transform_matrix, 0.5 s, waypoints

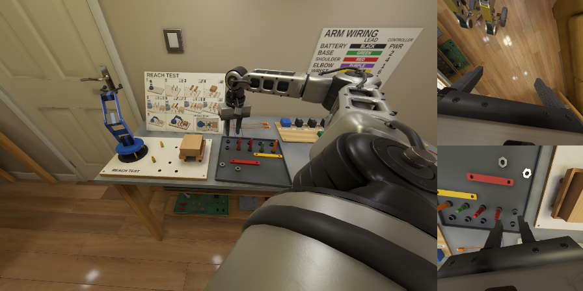R 385 -473 112, 2 -2 -100, 56 83 0, 33. L 236 327 343, 0 0 -100, 0 100 0, 110. Base. Head -48 40. Camera 97 -64 453, 51 -57 -64, -75 -67 0
right matrix: -0.826 0.563 0.019 0.385 0.563 0.827 -0.016 -0.473 -0.025 -0.002 -1.000 0.112; gripper: 0.033
left matrix: -1.000 0.000 0.000 0.236 0.000 1.000 0.000 0.327 0.000 0.000 -1.000 0.343; gripper: 0.110
base: 0.000 0.000 0.000
head: -0.843 0.695

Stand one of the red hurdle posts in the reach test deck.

right matrix: -0.807 0.591 0.002 0.366 0.591 0.807 0.000 -0.502 -0.002 0.001 -1.000 0.092
